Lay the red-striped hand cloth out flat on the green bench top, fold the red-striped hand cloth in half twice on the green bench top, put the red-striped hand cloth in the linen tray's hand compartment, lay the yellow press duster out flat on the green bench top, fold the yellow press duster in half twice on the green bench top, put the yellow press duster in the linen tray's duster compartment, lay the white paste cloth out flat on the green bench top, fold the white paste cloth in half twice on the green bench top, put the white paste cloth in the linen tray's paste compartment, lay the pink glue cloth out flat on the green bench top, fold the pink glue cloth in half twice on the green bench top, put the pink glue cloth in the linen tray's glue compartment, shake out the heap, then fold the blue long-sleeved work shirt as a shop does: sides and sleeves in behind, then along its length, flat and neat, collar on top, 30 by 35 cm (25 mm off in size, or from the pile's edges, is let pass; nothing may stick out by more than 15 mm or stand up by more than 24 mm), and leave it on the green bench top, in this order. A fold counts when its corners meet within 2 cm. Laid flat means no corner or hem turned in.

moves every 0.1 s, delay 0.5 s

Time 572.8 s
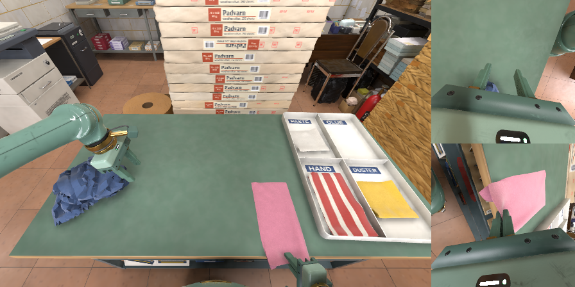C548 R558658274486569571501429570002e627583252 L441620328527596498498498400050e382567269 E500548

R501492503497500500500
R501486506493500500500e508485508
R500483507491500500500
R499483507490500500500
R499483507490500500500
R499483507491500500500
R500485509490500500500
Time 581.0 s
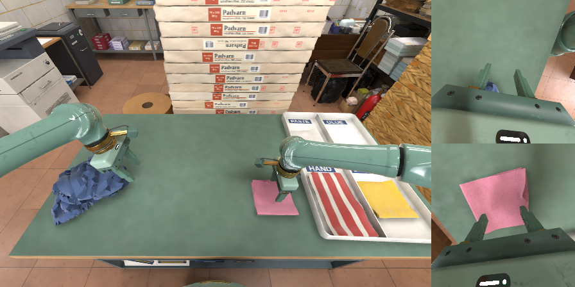C548 R558648325499600501500499600070e613564287 L441620328527596498498498400050e382567269 E500548

R500511499
R500511499
R500511499
R501507500
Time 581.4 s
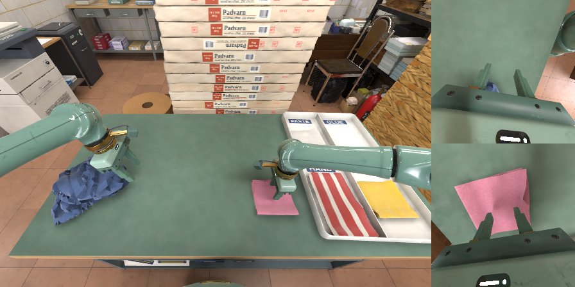C548 R558652325499600501501499600045e612565288 L441620327527596498498498400050e382567269 E500548

hold
hold
hold
R500501497
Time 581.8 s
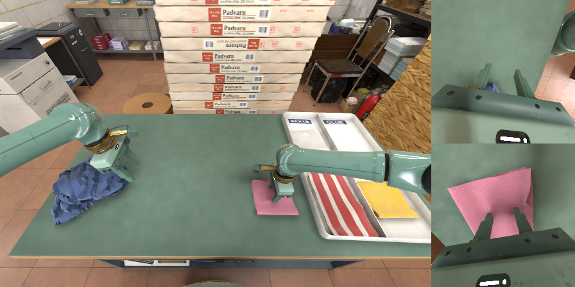C548 R558658325499600501500499600045e610568288 L441620327527596498498498400050e382567269 E500548

R500501494
R500501493
R501501492
R501501488
R500501483
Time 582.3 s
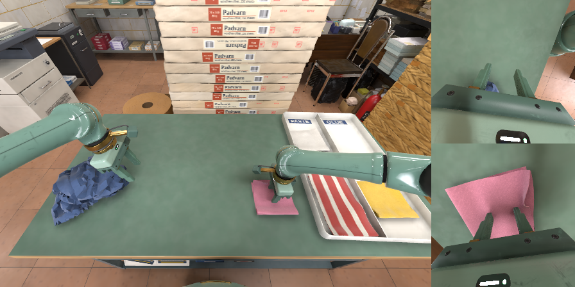C548 R558658325499600501500499600045e610569288 L441620328527596498498498400050e382567269 E500548

R500501480
R501501480
R501501481
R500501482
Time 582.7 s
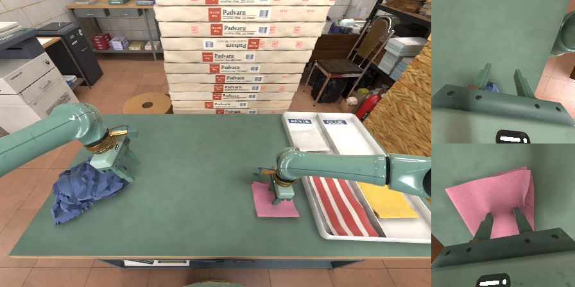C548 R558658322499600501500499600045e611569287 L441620327527596498498498400050e382567269 E500548

R500501481
R500501480
R501501480
R501501481
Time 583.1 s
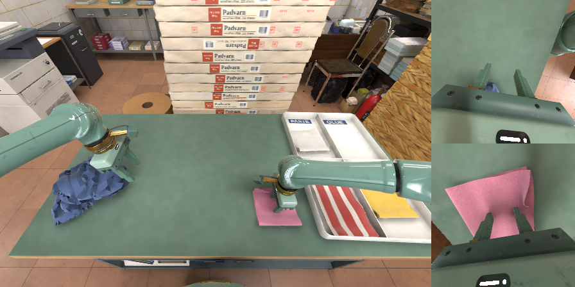C548 R558658315499600502500498600045e614569285 L441620328527596498498498400050e382567269 E500548

R500501481
R499501481
R500501481
R500501481
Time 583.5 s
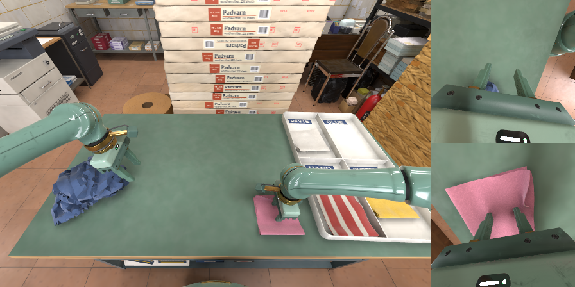C548 R558658308499600502500498600045e616569282 L441620328527596498498498400050e382567269 E500548

R500501481
R500501482
R501501485
R501501489
